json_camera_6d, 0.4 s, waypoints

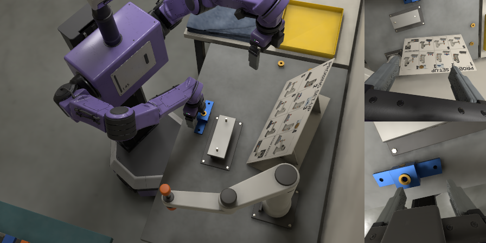R 53 -21 1668, 10 45 88, -38 84 -39, 80. L 248 -204 1229, 11 45 88, 68 -68 27, 94. Base. Camera 2361, -10 -45 -89
{"right": {"position": [0.053, -0.021, 1.668], "rotation": [0.918, 0.300, -0.259, -0.383, 0.838, -0.387], "gripper": 0.080}, "left": {"position": [0.248, -0.204, 1.229], "rotation": [-0.724, -0.574, 0.382, 0.682, -0.681, 0.268], "gripper": 0.094}, "base": [0.000, 0.000, 0.000]}

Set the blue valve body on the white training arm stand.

{"right": {"position": [0.062, -0.031, 1.665], "rotation": [0.918, 0.300, -0.260, -0.384, 0.838, -0.387], "gripper": 0.080}, "left": {"position": [0.247, -0.204, 1.230], "rotation": [-0.724, -0.574, 0.382, 0.681, -0.681, 0.268], "gripper": 0.094}, "base": [0.001, 0.000, 0.001]}
